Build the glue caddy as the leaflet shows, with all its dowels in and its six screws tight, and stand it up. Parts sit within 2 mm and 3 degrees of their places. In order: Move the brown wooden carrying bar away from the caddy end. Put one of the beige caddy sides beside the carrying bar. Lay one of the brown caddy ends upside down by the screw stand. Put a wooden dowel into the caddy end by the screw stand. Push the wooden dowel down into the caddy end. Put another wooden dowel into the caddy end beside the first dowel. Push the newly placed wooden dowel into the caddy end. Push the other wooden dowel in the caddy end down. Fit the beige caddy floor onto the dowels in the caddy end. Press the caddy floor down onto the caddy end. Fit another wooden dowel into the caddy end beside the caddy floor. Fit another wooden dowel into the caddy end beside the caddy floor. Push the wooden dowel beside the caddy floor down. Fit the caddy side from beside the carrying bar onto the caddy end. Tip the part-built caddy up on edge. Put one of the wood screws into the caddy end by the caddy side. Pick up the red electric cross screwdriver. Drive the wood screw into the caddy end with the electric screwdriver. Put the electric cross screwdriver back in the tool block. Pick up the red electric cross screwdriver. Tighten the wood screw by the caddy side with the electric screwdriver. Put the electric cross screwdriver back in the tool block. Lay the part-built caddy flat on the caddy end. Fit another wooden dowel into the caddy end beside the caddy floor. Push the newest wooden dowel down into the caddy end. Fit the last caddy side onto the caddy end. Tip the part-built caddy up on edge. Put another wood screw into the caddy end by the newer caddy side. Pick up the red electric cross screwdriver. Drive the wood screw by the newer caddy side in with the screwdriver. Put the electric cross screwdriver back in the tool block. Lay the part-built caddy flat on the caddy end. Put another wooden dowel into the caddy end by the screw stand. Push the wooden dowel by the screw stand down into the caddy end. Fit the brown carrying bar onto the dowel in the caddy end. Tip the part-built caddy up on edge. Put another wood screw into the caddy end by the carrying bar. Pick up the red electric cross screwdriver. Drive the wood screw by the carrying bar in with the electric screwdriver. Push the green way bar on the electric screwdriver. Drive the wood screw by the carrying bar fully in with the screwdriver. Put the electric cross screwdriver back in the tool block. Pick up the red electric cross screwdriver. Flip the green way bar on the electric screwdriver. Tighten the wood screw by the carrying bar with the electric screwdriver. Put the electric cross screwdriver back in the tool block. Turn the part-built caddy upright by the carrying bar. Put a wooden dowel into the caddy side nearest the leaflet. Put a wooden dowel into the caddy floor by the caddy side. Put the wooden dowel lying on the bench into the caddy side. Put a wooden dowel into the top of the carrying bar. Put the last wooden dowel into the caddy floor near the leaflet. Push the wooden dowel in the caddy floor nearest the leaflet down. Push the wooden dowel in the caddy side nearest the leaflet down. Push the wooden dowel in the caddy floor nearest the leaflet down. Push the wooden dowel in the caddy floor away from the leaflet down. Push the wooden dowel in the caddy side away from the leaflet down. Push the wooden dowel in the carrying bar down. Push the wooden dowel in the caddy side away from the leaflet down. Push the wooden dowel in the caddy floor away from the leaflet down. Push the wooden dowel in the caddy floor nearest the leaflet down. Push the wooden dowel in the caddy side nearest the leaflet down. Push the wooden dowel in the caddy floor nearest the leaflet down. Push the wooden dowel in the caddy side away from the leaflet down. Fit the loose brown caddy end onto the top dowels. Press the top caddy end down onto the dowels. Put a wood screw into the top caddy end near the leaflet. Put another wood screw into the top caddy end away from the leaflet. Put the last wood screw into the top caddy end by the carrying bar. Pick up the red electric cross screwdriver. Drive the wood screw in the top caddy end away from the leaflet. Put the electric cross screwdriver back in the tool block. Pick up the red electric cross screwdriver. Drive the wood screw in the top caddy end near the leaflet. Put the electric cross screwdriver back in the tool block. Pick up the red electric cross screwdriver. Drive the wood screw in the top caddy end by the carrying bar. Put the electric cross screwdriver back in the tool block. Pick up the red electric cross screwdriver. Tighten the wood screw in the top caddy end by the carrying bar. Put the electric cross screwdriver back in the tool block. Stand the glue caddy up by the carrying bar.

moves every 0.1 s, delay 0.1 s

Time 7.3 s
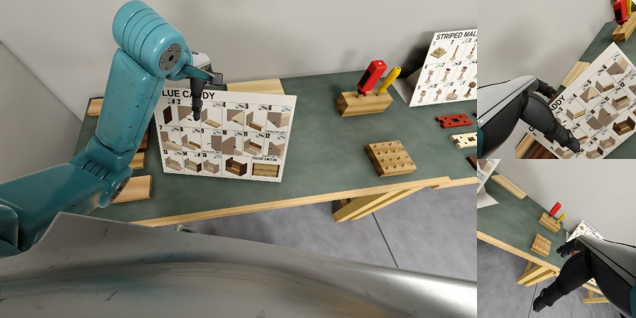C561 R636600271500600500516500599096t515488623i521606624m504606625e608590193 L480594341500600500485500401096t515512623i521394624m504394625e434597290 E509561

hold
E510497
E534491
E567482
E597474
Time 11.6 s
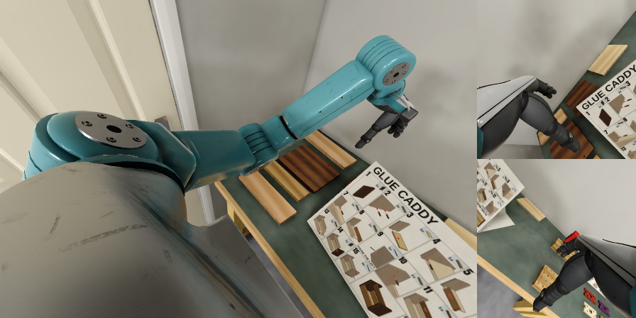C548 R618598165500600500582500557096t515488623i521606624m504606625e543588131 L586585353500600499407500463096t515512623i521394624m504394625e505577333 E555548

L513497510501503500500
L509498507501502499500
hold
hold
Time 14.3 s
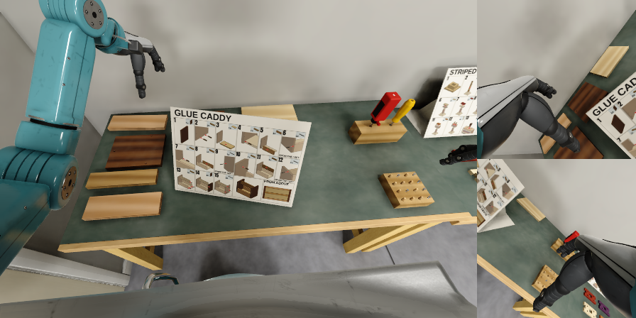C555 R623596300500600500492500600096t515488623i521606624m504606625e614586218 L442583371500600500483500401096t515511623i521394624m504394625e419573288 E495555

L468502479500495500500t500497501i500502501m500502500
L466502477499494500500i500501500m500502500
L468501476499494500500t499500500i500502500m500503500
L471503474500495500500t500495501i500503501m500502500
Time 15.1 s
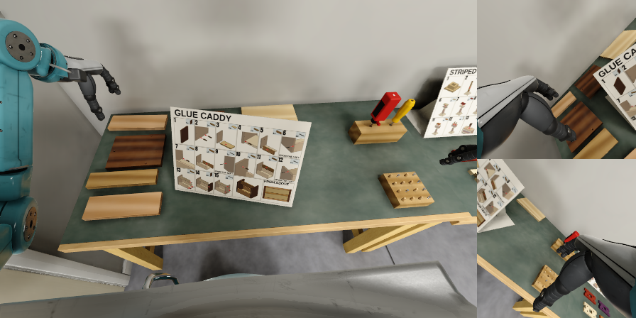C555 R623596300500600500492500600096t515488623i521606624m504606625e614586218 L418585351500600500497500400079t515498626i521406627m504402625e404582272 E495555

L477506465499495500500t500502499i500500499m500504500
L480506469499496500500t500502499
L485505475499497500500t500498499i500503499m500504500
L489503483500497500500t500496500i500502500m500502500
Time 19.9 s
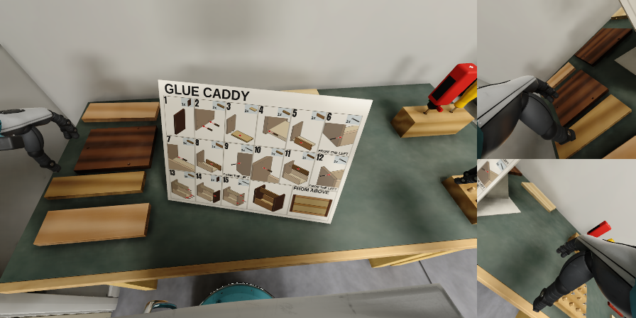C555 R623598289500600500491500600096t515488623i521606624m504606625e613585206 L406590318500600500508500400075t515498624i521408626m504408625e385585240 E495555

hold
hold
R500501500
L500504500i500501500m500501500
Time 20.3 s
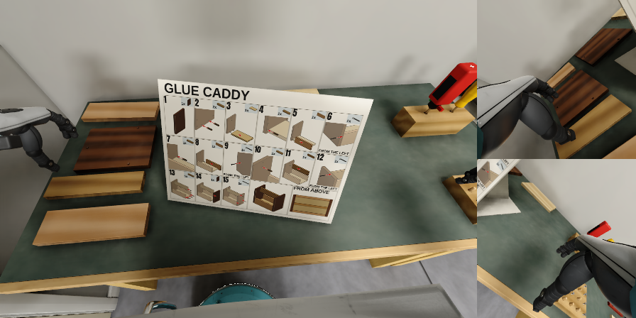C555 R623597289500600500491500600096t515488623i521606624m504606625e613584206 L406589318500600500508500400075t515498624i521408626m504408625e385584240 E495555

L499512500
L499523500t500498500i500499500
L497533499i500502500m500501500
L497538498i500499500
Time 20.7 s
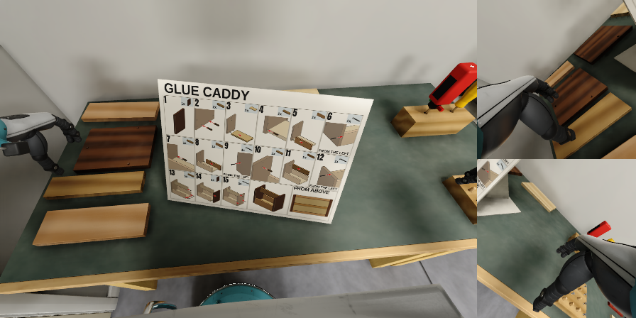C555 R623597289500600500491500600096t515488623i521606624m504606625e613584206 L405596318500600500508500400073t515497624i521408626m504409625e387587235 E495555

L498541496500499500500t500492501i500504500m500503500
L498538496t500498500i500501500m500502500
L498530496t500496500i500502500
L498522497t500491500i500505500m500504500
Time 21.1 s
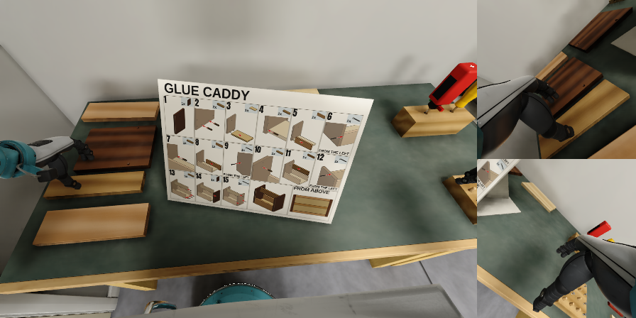C555 R624597289500600500491500600096t515488623i521606624m504606625e613584206 L404612317500600500509500400066t515492624i521411626m504411625e390592227 E495555

L499515498t500501500i500499500m500501500
L500509498i500501500m500501500
hold
hold
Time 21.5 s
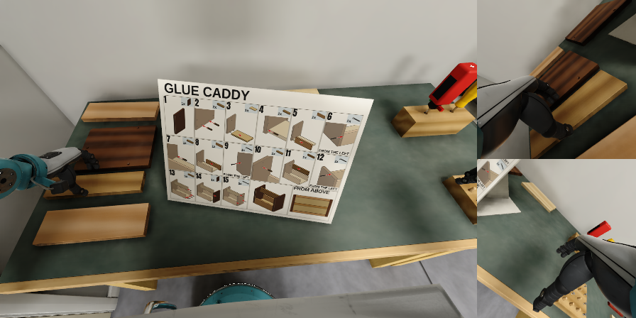C555 R624597289500600500491500600096t515488623i521606624m504606625e613584206 L404618316500600500509500400063t515491624i521412626m504413625e391593224 E495555

hold
L501501500
L501503499
L501506499
L501509500
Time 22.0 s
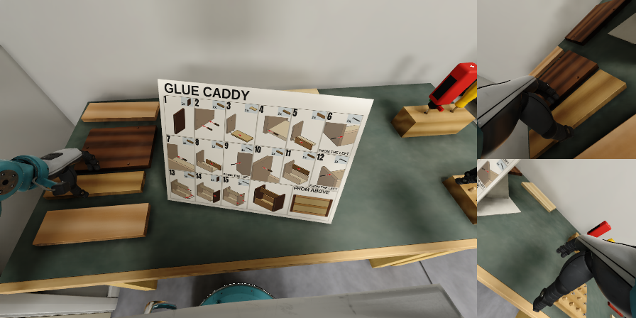C555 R624597289500600500491500600096t515488623i521606624m504606625e613584206 L404618315500600500509500400065t515493624i521413626m504413625e392593224 E495555

L501509500
L501509500
L501508500
L501507500
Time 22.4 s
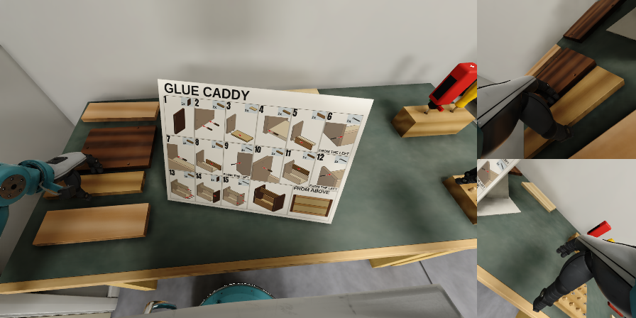C555 R623597289500600500491500600096t515488623i521606624m504606625e613584206 L404622315500600500509500400065t515493624i521413626m504413625e393594223 E495555

hold
L500502499
hold
hold
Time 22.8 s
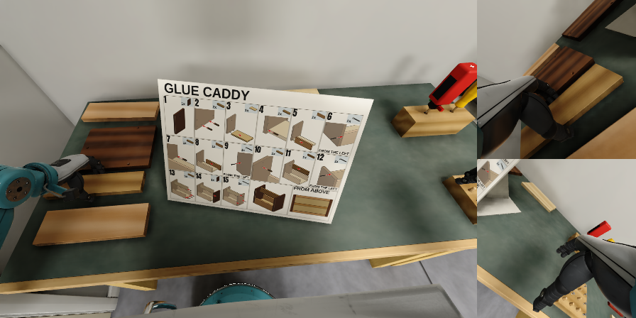C555 R623597289500600500491500600096t515488623i521606624m504606625e613584206 L405624315500600500509500400065t515493624i521413626m504413625e393595222 E495555

hold
Lt500495500i500504500
hold
Lt500495500i500499500
Lt500496500
Lt500496500
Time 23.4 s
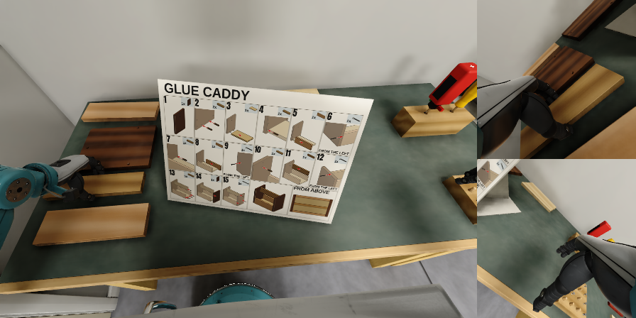C555 R623597289500600500491500600096t515488623i521606624m504606625e613584206 L405624315500600500509500400060t515488624i521414626m504413625e393595222 E495555

Lt499500500i500501500
Lt500488499i500509500m500504500
Lt501476496i500517499m500509499
Lt503468492i499521497m500512498
hold
Lt503468492i499523497m500513498
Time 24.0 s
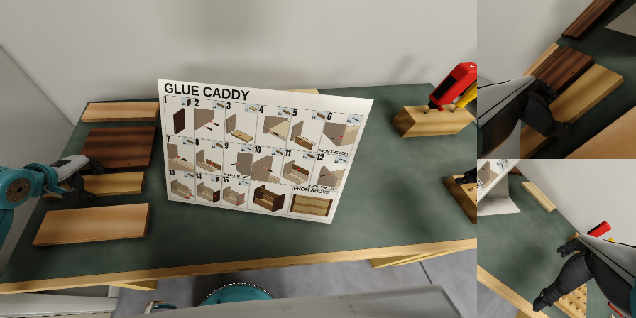C555 R623597289500600500491500600096t515488623i521606624m504606625e613584206 L405624315500600500509500400054t515484624i521416626m504415625e393595222 E495555

L500500500
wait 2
R500498500 L500498500
R500491499e502491498 L500492500e500492501
R500483499e503482497 L500482501e499482500
R500476499e504476498 L500475500e497475501
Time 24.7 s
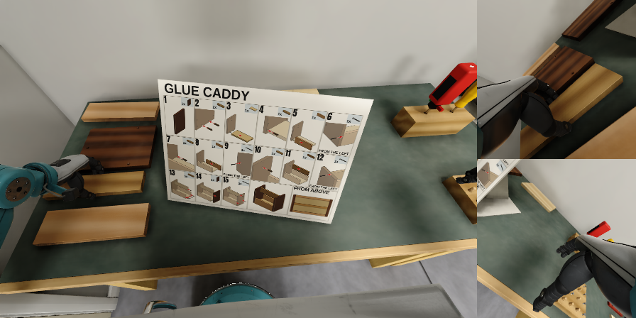C555 R623594289500600500491500600096t515488623i521606624m504606625e614580205 L405622315500600500509500400054t515485624i521416626m504416625e393591222 E495555

R500473500e506476499 L500471500e495473501
R500475500e505477499 L500474500e496475501
R500479500e503479499 L500478500e498477500
R500482500e502480498 L500481500e500478499
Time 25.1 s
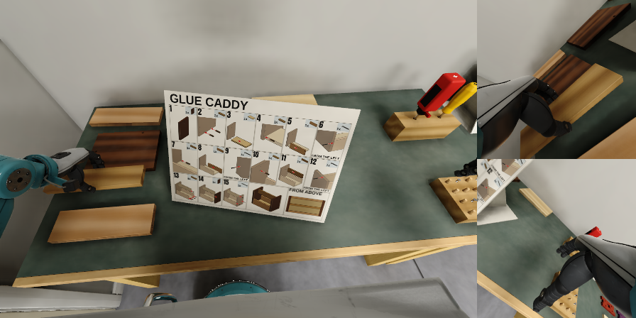C554 R623591296500600500491500600096t515488623i521606624m504606625e616578212 L404618320500600500510500400054t515485624i521416626m504416625e392588228 E495555

R501481500e502479499 L500480500e499477500
R501484500e501480498 L500483500t502467491e499478499
R500491501e499485498 L500490500e500483499
L500498500e500492499
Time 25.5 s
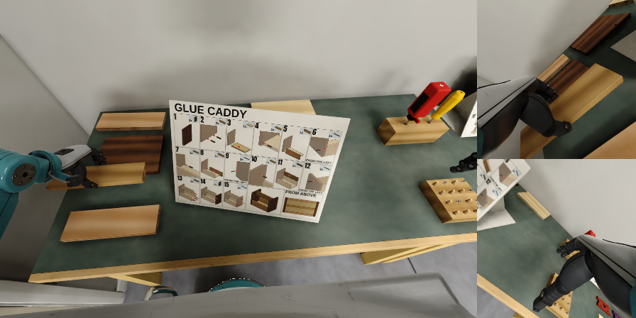C555 R622598300500600500492500600096t515488623i521606624m504606625e614584215 L403625328500600500508500400054t515485624i521416626m504416625e390593235 E495555

hold
hold
hold
hold
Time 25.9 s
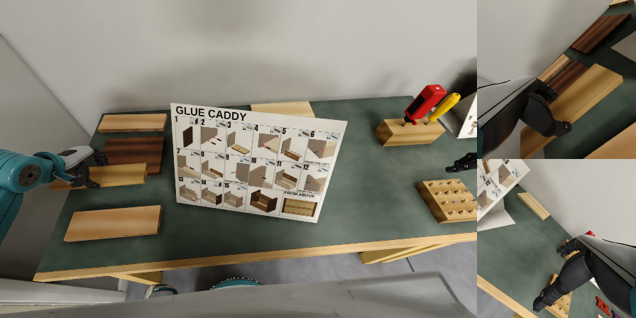C555 R623598296500600500492500600096t515488623i521606624m504606625e615584212 L404625324500600500508500400054t515485624i521416626m504416625e390593231 E495555

L505499492
L510499484
L515500474
L518501467
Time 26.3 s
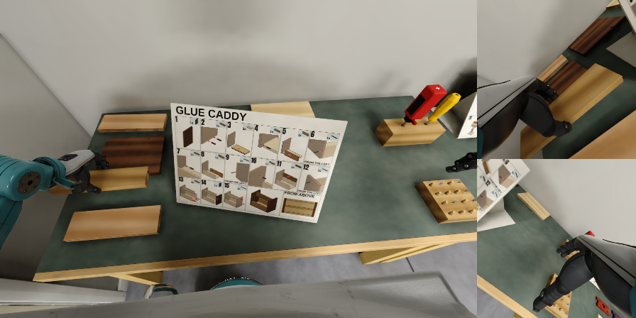C555 R623598296500600500492500600096t515488623i521606624m504606625e615584212 L407625319500600500508500400054t515484624i521416626m504415625e390593228 E495555

L520503464
L522504465499499500500
L523503467t501468492
L525502469
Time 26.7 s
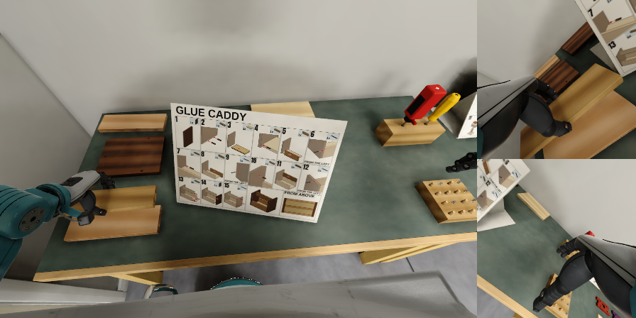C555 R623598297500600500492500600096t515488623i521606624m504606625e615584212 L417627303500600500509500400054t515485624i521416626m504416625e394594212 E495555

L528504474500501500500
L530505480
L534507486500502500500
L536507490499502500500
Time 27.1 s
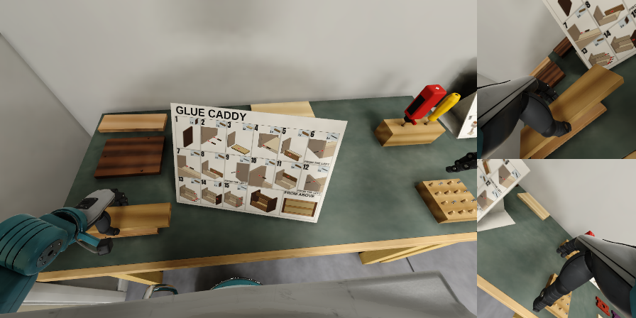C555 R623598297500600500492500600096t515488623i521606624m504606625e615584212 L430629293500600500507500400054t514485624i521416626m504415625e400597205 E495555

L537507492499503499500
L537506494500503499500
L539507494500503500500
L541507494
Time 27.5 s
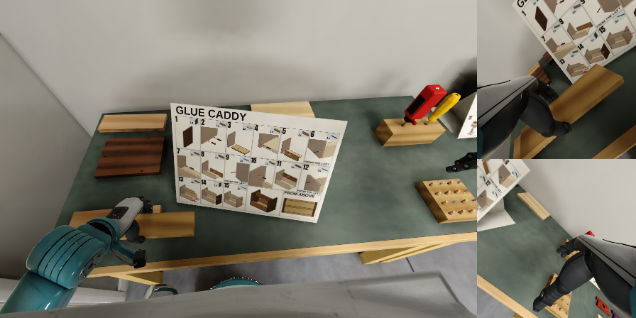C555 R623598296500600500492500600096t515488623i521606624m504606625e615584212 L446633290500600500504500400054t514485624i521416626m504415625e411603205 E495555

L541507496500502500500
L540508498500502499500
L540509500500502499500
L540510501500502500500
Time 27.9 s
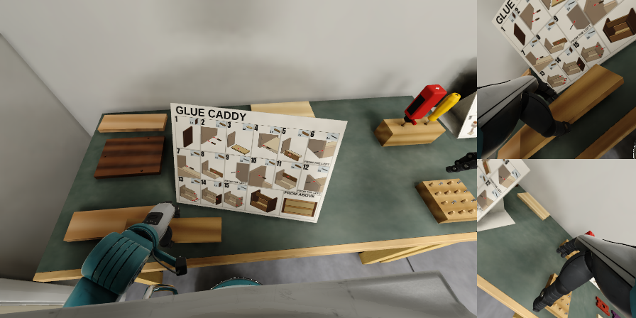C555 R623598296500600500492500600096t515488623i521606624m504606625e615584212 L461636289500600500501500400054t514485624i521416626m504415625e421607206 E495555

L540512502500502500500e524507510
L536512502e513505515
L522507501e504503512
hold
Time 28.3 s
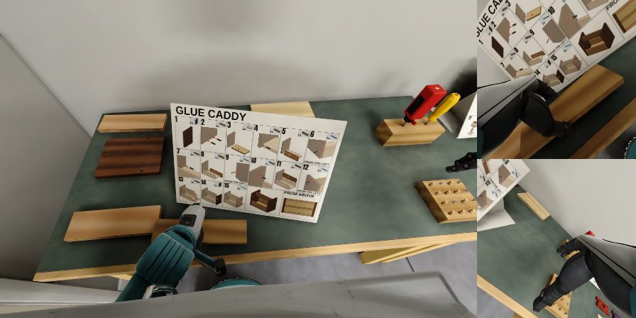C555 R623598297500600500492500600096t515488623i521606624m504606625e614584212 L477641290500600500499500400054t514485624i521416626m504415625e431610211 E495555

hold
L500499500
R500499500 L500500500
R500497500
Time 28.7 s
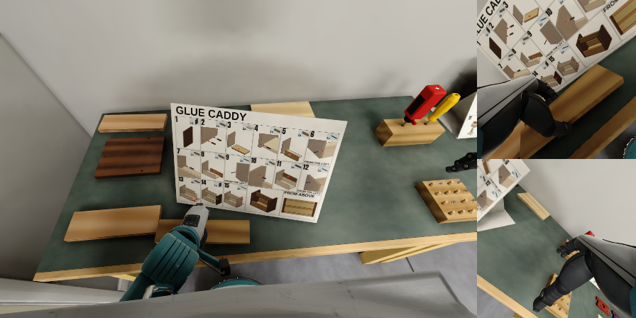C555 R623598297500600500492500600096t515488623i521606624m504606625e615584212 L478641290500600500499500400054t514485624i521416626m504415625e431610212 E495555

R500492500e500493500 L499501500e498493499
R500488500e500488499 Le497486498
R500485499e500484499 L500500500t503467491e497482497
R500484499e501483499 Le498482497
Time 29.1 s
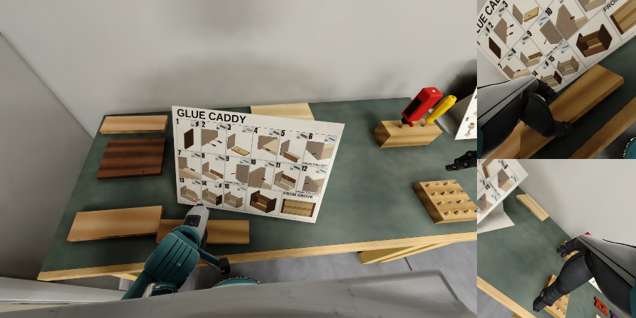C556 R622599296500600500491500600096t515488623i521606624m504606625e616585212 L477647288500600500501500400054t514485624i521416626m504415625e431611208 E495555

R500483500e501483500 Le498483498
R500484501e501484500 L500499500e498484498
R500487500e501487500 Le499487498
R500492500e501491500
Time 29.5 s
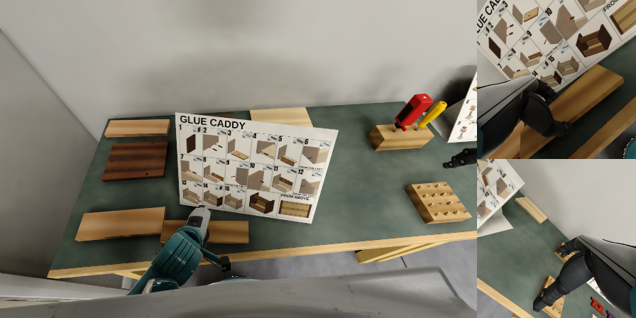C555 R621596298500600500492500600096t515488623i521606624m504606625e614584213 L476651291500600500499500400054t514485624i521416626m504415625e428610212 E495555

R500497500e500496500 L500499500
hold
hold
hold
L509502499500501500500
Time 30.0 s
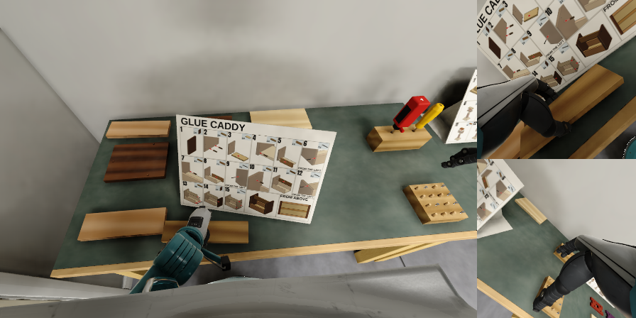C555 R621599301500600500492500600096t515488623i521606624m504606625e614585216 L476654294500600499500499400054t514485624i521416626m504415625e428611213 E495555

L518506499e508503507
L518506501e505503511
L512504501e502502510
L506501501e500501506
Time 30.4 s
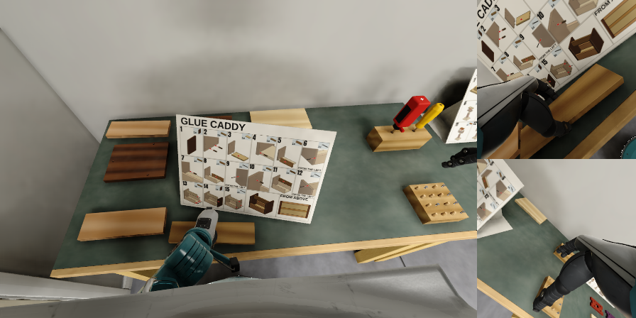C555 R621598301500600500492500600096t515488623i521606624m504606625e614585216 L482656294500600499499499400054t514485624i521416626m504415625e431611216 E495555

Le500500502
hold
hold
R500500500 L500502500
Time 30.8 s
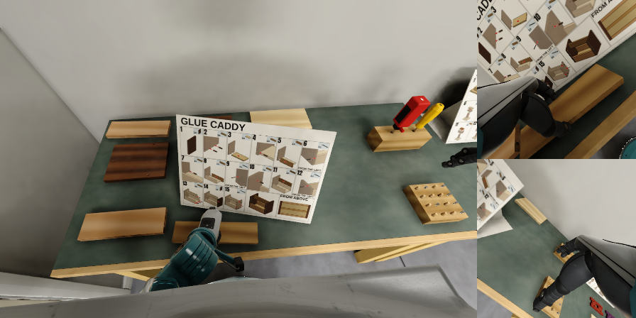C555 R621598301500600500492500600096t515488623i521606624m504606625e614585216 L483657294500600499499499400054t514485624i521416626m504415625e431612218 E495555

L500504500
L500504499
L500503499
L500502499
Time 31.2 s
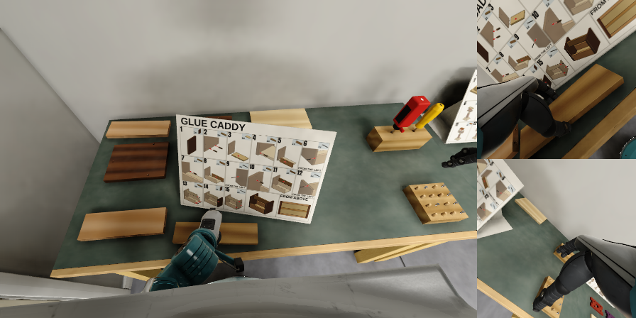C555 R621598301500600500492500600096t515488623i521606624m504606625e614585216 L483658294500600499499499400054t514485624i521416626m504415625e431612217 E495555

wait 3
L500500500t502483497i500511499m500506499
Lt499500500i500501500m500501500
Lt500501500i500499500m500499500
Lt500501500i500498500m500498500
